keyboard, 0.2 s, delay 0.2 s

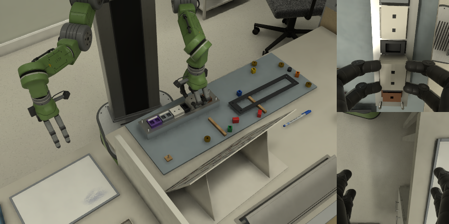R -421 1037 868, 0 100 0, 60 0 -80, 126, tips 18 -74 147, 18 74 147, -18 74 147, -18 -74 147. L 78 1061 1023, -3 100 -1, -52 0 85, 32, tips 19 24 130, 18 -24 130, -18 -24 130, -18 24 130. Base. Camera 1129, -1 74 67, 100 2 0

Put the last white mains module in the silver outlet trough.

L> f4 x15
